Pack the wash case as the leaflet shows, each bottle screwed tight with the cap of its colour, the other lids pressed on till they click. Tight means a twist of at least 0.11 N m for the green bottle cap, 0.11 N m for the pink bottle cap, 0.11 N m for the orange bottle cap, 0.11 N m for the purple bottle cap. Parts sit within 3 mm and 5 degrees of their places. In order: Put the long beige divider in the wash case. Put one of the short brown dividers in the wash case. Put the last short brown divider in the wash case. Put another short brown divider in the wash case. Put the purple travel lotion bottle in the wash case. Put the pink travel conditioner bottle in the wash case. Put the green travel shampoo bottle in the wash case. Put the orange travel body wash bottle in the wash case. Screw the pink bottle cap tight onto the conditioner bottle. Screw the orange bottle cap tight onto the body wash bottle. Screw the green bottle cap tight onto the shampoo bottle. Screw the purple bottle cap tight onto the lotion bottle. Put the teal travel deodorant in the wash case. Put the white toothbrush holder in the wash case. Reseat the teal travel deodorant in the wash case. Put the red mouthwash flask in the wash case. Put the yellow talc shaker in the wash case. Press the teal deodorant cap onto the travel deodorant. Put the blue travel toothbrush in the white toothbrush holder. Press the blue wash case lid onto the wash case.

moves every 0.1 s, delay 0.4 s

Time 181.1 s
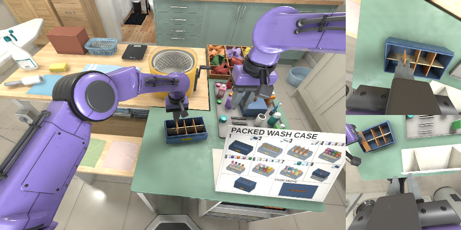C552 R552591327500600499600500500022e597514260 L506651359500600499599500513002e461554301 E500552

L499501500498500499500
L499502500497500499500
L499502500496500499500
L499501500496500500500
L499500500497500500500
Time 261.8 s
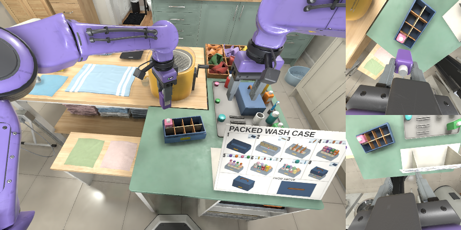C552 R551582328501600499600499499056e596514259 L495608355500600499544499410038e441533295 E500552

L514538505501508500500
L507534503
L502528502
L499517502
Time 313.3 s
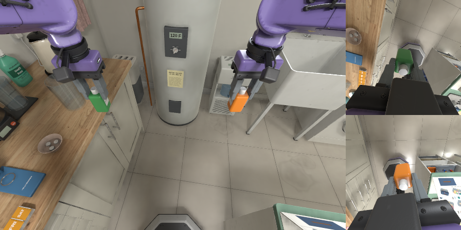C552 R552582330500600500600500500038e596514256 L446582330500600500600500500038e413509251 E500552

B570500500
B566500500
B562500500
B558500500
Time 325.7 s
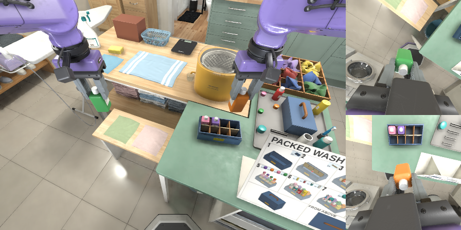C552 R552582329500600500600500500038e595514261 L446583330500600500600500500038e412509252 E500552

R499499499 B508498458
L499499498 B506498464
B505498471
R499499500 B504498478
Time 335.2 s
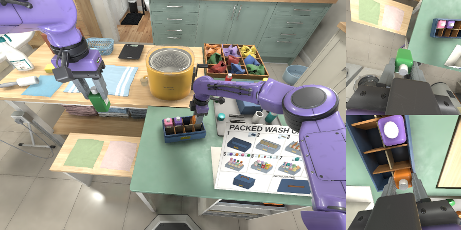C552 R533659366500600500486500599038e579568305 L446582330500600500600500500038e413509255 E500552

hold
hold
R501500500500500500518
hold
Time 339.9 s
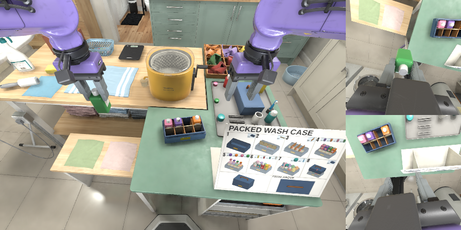C552 R551583330500600500600500501056e596514261 L446584330500600500600500500038e413509255 E500552

hold
B500500495
B500500481
R501500499 B500500462
L502499500 B500500448
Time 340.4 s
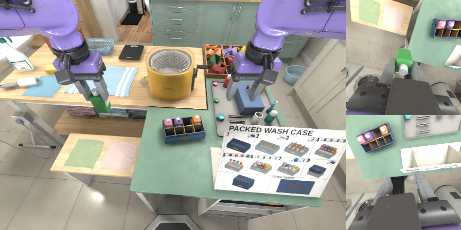C552 R551583329500600499600500499056e596514260 L446584330500600500600500500038e413509255 E500552

L504499500 B500500443
B500500448
B500500461
B500500480
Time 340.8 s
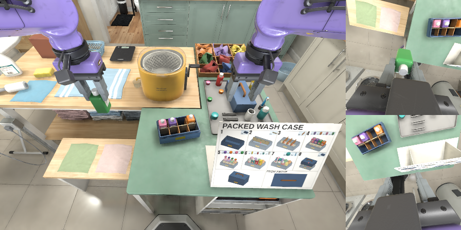C552 R552583329501600499600499499056e596514262 L446584330500600500600500500038e413509253 E500552

L496500500
R497499500 L496500500
hold
hold
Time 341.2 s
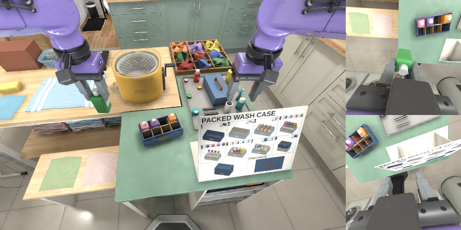C552 R551583329500600499600500499056e595514260 L446584330500600500600500500038e412509255 E500552

hold
hold
hold
R499500500
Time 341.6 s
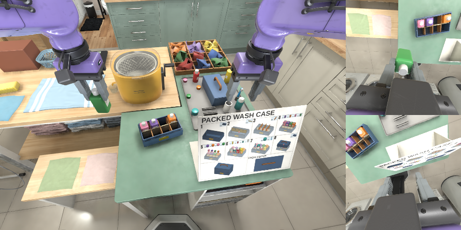C552 R552583329500600499600500499056e597514260 L446584330500600500600500500038e413509255 E500552

hold
hold
hold
L504502503500503500500
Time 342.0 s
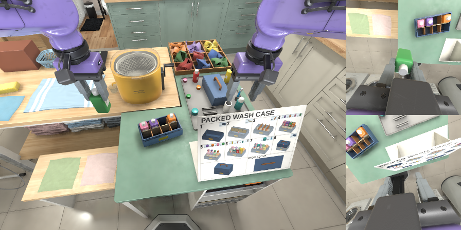C552 R552583329500600499600500499056e596514260 L446584330500600500600500500038e413509255 E500552

L508504506500506500500
L513507511500510500500
L518510516500513500500
L522513520500517500500
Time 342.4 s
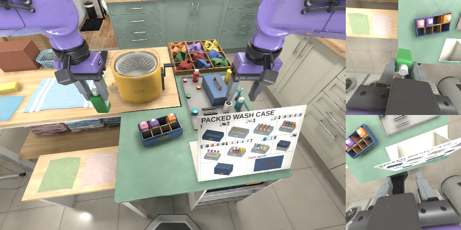C552 R551583329500600499600500499056e596514260 L446584330500600500600500500038e413509255 E500552

L525515522500519500500
L527516523501520500500
L527516522501520500500
L527515523501520499500
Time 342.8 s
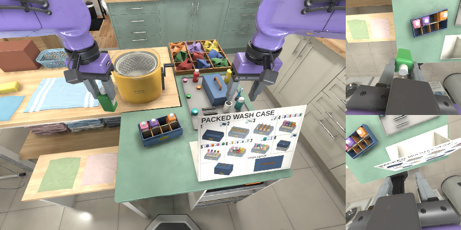C552 R552583329500600499600500499056e596514260 L451587334500600500599500487038e414510260 E500552

L528514523500520499500
L528515523500520499500
L528516523501521500500
L528517523501521500500e516521528
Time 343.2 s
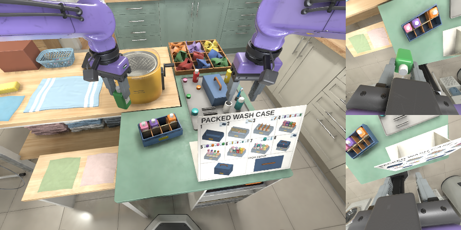C552 R551583329500600499600500499056e596514260 L460592342499600500594500465038e419514271 E500552

L528517522501521500500
L526520520501520500500
L524524519501520500500
L523528516501520500500
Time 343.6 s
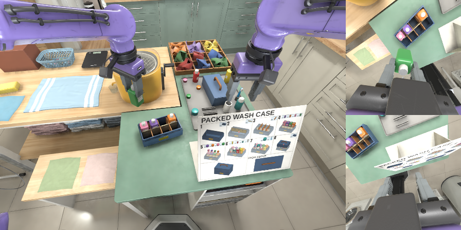C552 R551583329500600499600500499056e596514260 L469598350500600499582500443038e425520281 E500552

L522531515500520499500
L523532514500520499500
L523533514500520500500
L521534513501519500500
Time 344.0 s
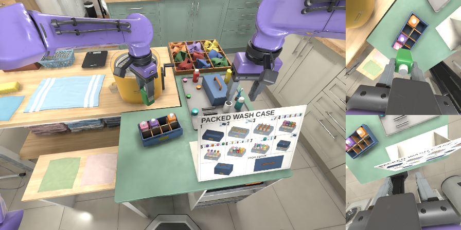C552 R551583329500600499600500499056e596514260 L478605357499600500566500425038e431527290 E500552

L517537512501516500500
L511539508501511500500
L506539505e505524511
L502534502e501519508
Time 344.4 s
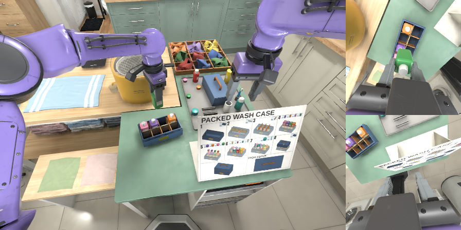C552 R551583329500600499600500499056e596514260 L486616362500600499546499411038e437536297 E500552

L500527501e500515506
L499516500e500508502
L499507500e500503501
hold
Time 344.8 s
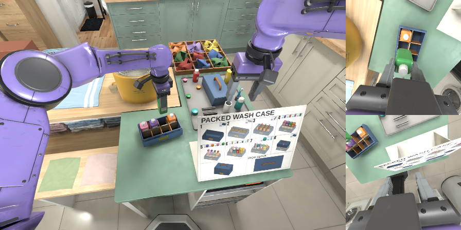C552 R551583329500600499600500499056e596514260 L490630365500600500535500406038e441546301 E500552

hold
hold
hold
L500500500
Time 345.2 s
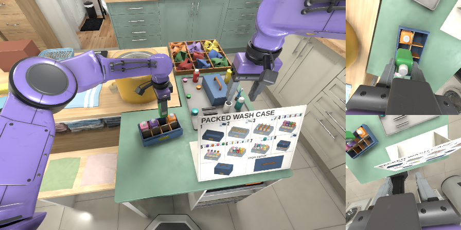C552 R551583329500600499600500499056e596514260 L490635365500600500535500406038e442550303 E500552

L499501500
L499502499
L499504499
L499505499
L498506499
L498506499
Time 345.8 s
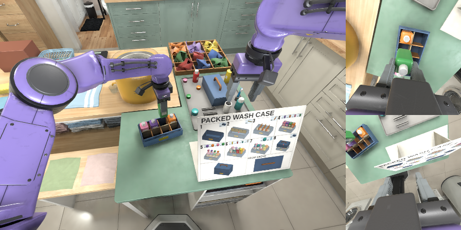C552 R551584329500600499600500499056e596514260 L490636365500600500535500406038e442550303 E500552

L499507499500500499500
L499507499
L499507500
L499507500
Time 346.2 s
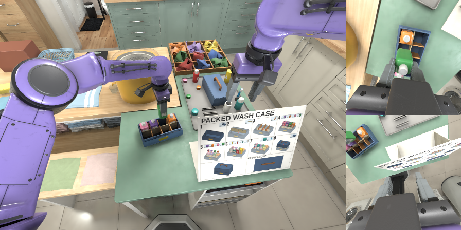C552 R551584329500600499600500499056e596514260 L489638365500600500535500406038e441551303 E500552

L500507500
L500507499
L500506499
L500506499
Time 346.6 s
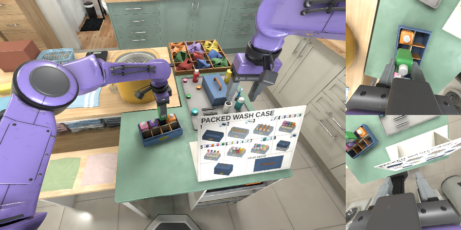C552 R551584329500600499600500499056e596514260 L489640365501600500535500406038e441552304 E500552

L500507499
L500507499
L500507500
L500507500
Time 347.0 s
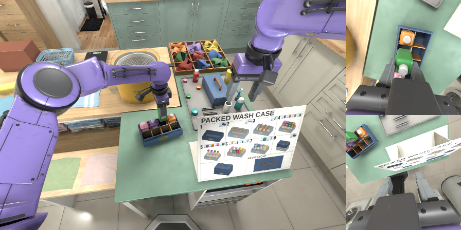C552 R551584329500600499600500499056e596514260 L489643364501600500535500406038e441553304 E500552

L500507501
L500507501
L500506501
L500506500
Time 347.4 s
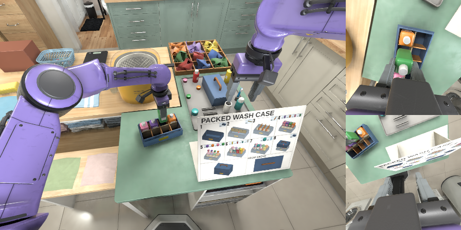C552 R551584329500600499600500499056e596514260 L489645364500600500535500406038e442554304 E500552

L500506499
L500506499
L500506499
L500506500
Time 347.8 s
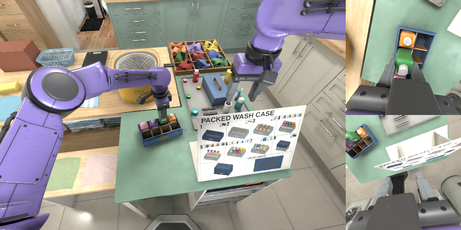C552 R551584329500600499600500499056e596514260 L489648365501600500535500406038e442556305 E500552

L500506500
L500507500
L500507500
L500507499
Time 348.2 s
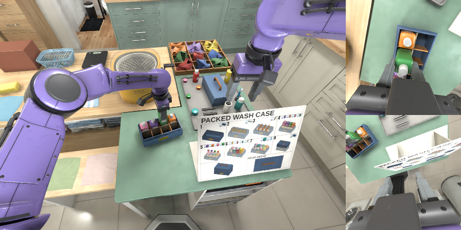C552 R551584329500600499600500499056e596514260 L489650364500600500535500406038e442557305 E500552

L500506500
L500506500
L500506500
L500506500
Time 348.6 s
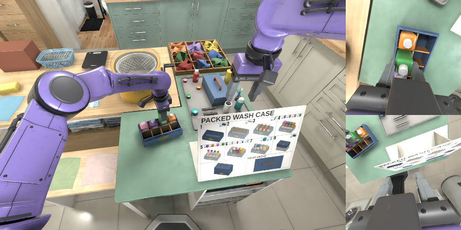C552 R551584329500600499600500499056e596514260 L489653364501600500535500406038e443558305 E500552

L500506500
L500506500
L499507500
L499507500
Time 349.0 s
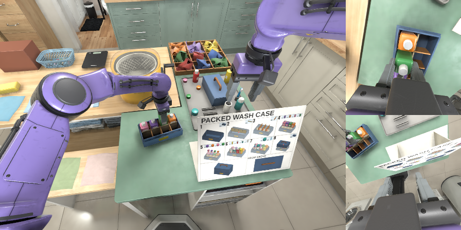C552 R551584329500600499600500499056e596514260 L489655364500600500535500406038e444560306 E500552

L499507500
L500506500
L500506500
L500507499
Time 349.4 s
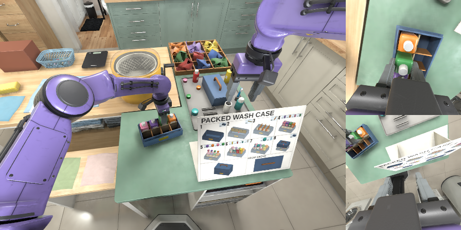C552 R551584329500600499600500499056e596514260 L489657365501600500535500406038e444561306 E500552

L500507499
L500507500
L501505500
L500499500
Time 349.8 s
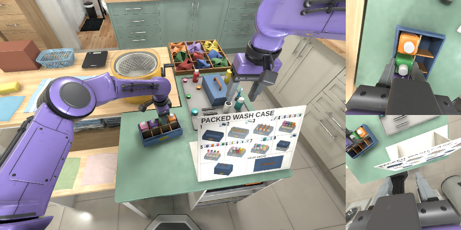C552 R551584329500600499600500499056e596514260 L489660365500600500535500406038e444563306 E500552

hold
hold
hold
hold
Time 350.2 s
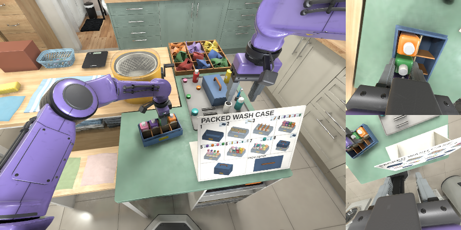C552 R551584329500600500600500499056e596514261 L489661365500600501535501406038e445564307 E500552

hold
L500500500500500500514
hold
hold
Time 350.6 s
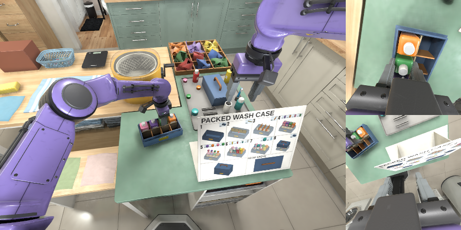C552 R551584329500600499600500499056e596514260 L489661364501600500535500406038e445564306 E500552

hold
hold
hold
L500492500
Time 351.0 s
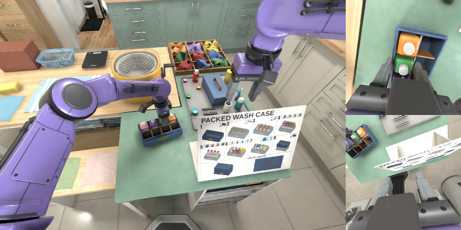C552 R551584329500600499600500499056e596514260 L489661365501600500535500406052e445564306 E500552

L500483500
L500471500
L499463498
L498455496500498500500
L495451493500496500500
L490453488500491500500
L483457484499485500500e479462485
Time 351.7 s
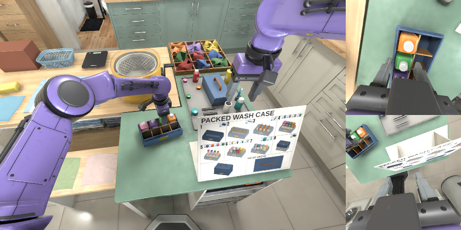C552 R551584329500600499600500499056e596514260 L489656364501600500535500406052e444561306 E500552

L477461480499480500500e476463482
L473463478499478500500e475463479
L472465478499478500500e477464477
L474465478499478500500e479466475
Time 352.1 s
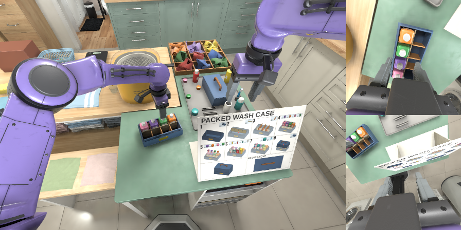C552 R551584329500600499600500499056e596514260 L487641362501600501539501408052e440549303 E500552

L474465478499478501500e481468474
L474465477499478501500
L473464477499478500500
L473464477499478500500
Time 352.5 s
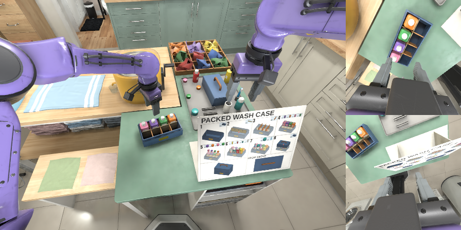C552 R551584329500600499600500499056e596514260 L479627356501600501560500420052e432535296 E500552

L473464478499478500500
L473464479499479500500
L473464479499479500500
L472465478499478501500
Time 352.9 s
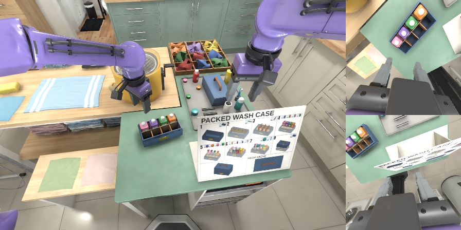C552 R551584329500600499600500499056e596514260 L470616348500600501578500438052e425524286 E500552

L472466477499478501500
L473467477499478500500e488486463
L475468479499480500500e489489466
L477470481499481500500e491491469
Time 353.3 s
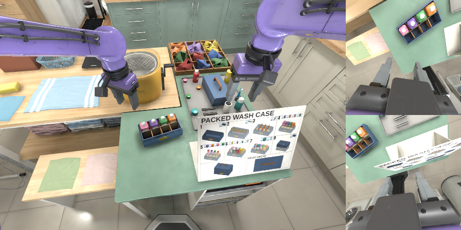C552 R551584329500600499600500499056e596514260 L461603341501600501591500459052e420516274 E500552

L481475485499485501500
L486482488499488500500
L492489493
hold
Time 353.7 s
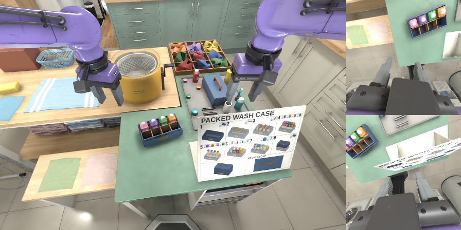C552 R551584329500600499600500499056e596514260 L452591333501600501599499484052e416510261 E500552

L499498500500499501500
hold
L500500500
hold
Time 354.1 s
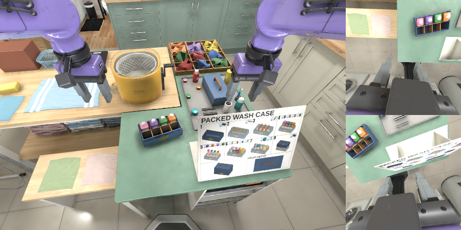C552 R551584329500600499600500499056e596514260 L446584328501600500600499499052e414508254 E500552

B500500499
B500500495
B500500490
B500500484
